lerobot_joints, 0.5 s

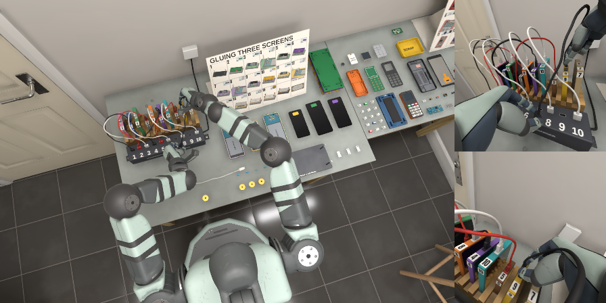R joints 110 5 54 56 30 -12 -12, 692 17 174, 0 44 -90, 100 0 0, 1, tips 13 29 104, 14 49 105, 6 38 54, -8 36 49. L joints 124 6 45 115 57 32 74, 545 65 125, 43 -44 -79, -71 -71 1, 5, tips 12 -27 105, 14 -50 106, 6 -38 53, -8 -36 47. Torso joints 696. Base. Camera 185 6 1253, 25 -10 -96, -28 -96 2
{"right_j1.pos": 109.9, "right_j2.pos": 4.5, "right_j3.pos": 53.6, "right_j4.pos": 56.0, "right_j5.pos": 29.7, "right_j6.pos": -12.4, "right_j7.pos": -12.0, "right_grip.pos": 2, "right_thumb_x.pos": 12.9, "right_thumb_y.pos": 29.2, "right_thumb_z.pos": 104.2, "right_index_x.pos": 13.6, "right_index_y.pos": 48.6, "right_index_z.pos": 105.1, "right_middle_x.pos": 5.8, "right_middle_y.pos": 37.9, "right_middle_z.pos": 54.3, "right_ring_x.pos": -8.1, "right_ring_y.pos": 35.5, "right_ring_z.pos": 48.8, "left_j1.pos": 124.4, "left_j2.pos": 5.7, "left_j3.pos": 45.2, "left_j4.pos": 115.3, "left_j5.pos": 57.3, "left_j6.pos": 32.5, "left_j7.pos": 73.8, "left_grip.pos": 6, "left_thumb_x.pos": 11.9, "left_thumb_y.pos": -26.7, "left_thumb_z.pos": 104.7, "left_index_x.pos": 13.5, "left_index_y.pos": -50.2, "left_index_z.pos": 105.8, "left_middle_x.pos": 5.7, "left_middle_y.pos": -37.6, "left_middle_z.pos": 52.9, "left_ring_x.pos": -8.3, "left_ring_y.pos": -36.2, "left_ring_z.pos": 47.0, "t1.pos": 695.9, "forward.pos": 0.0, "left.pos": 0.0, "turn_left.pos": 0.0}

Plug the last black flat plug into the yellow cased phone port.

{"right_j1.pos": 106.6, "right_j2.pos": 12.4, "right_j3.pos": 57.8, "right_j4.pos": 61.8, "right_j5.pos": 21.6, "right_j6.pos": -9.7, "right_j7.pos": -10.5, "right_grip.pos": 0, "right_thumb_x.pos": 14.0, "right_thumb_y.pos": 34.8, "right_thumb_z.pos": 102.5, "right_index_x.pos": 14.4, "right_index_y.pos": 43.2, "right_index_z.pos": 103.3, "right_middle_x.pos": 5.8, "right_middle_y.pos": 37.9, "right_middle_z.pos": 53.6, "right_ring_x.pos": -8.1, "right_ring_y.pos": 35.5, "right_ring_z.pos": 48.9, "left_j1.pos": 124.4, "left_j2.pos": 5.7, "left_j3.pos": 45.2, "left_j4.pos": 115.3, "left_j5.pos": 57.3, "left_j6.pos": 32.5, "left_j7.pos": 73.8, "left_grip.pos": 0, "left_thumb_x.pos": 12.9, "left_thumb_y.pos": -37.7, "left_thumb_z.pos": 101.8, "left_index_x.pos": 15.1, "left_index_y.pos": -38.6, "left_index_z.pos": 102.0, "left_middle_x.pos": 5.7, "left_middle_y.pos": -37.2, "left_middle_z.pos": 53.1, "left_ring_x.pos": -8.3, "left_ring_y.pos": -36.0, "left_ring_z.pos": 47.1, "t1.pos": 695.9, "forward.pos": 0.0, "left.pos": -0.1, "turn_left.pos": 0.0}
